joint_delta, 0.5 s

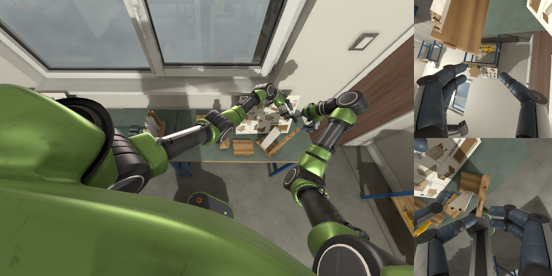R joints 11 34 88 40 -110 111, 653 -269 355, 3 -5 -100, -25 -97 4, 19, tips 0 -19 130, 12 18 131, -12 17 130. L joints -22 51 38 41 -39 -156, 741 -215 342, -10 -83 -55, 99 -5 -11, 57, tips 0 37 145, 12 -37 146, -12 -37 146. Torso joints 724. Base. Camera 96 22 971, 43 19 -88, 40 -92 0

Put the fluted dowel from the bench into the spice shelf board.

R500481426492526371500t500500500i500500500m500500500 L499502494508505494499t500500500i500500500m500501500 B500500500
